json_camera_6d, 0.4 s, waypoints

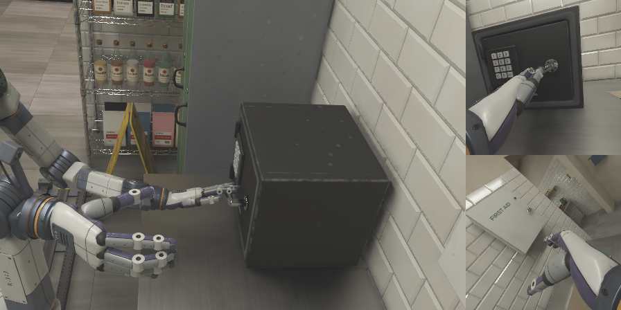R -107 88 665, 92 -15 36, 38 55 -75, 96, tips 15 -12 123, 21 106 124, 4 106 125, -13 107 122, -28 104 102. L -52 178 1286, 66 74 17, -74 67 -4, 32, tips 56 -104 74, 27 -145 94, 4 -156 98, -18 -152 87, -40 -121 88. Base. Camera 963, 11 -81 -58
{"right": {"position": [-0.107, 0.088, 0.665], "rotation": [0.084, -0.823, -0.561, 0.381, 0.547, -0.745], "gripper": 0.096, "thumb": [0.015, -0.012, 0.123], "index": [0.021, 0.106, 0.124], "middle": [0.004, 0.106, 0.125], "ring": [-0.013, 0.107, 0.122], "little": [-0.028, 0.104, 0.102]}, "left": {"position": [-0.052, 0.178, 1.286], "rotation": [0.141, 0.101, -0.985, -0.742, 0.670, -0.037], "gripper": 0.032, "thumb": [0.056, -0.104, 0.074], "index": [0.027, -0.145, 0.094], "middle": [0.004, -0.156, 0.098], "ring": [-0.018, -0.152, 0.087], "little": [-0.040, -0.121, 0.088]}, "base": [0.000, 0.000, 0.000]}

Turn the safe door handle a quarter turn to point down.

{"right": {"position": [-0.104, 0.091, 0.665], "rotation": [0.087, -0.822, -0.562, 0.380, 0.549, -0.744], "gripper": 0.096, "thumb": [0.015, -0.012, 0.123], "index": [0.021, 0.106, 0.124], "middle": [0.004, 0.106, 0.125], "ring": [-0.013, 0.107, 0.122], "little": [-0.028, 0.104, 0.102]}, "left": {"position": [-0.049, 0.208, 1.263], "rotation": [0.150, -0.222, -0.963, -0.727, 0.636, -0.260], "gripper": 0.015, "thumb": [0.055, -0.104, 0.075], "index": [0.027, -0.140, 0.100], "middle": [0.004, -0.149, 0.107], "ring": [-0.018, -0.138, 0.104], "little": [-0.040, -0.123, 0.085]}, "base": [0.000, 0.000, 0.000]}
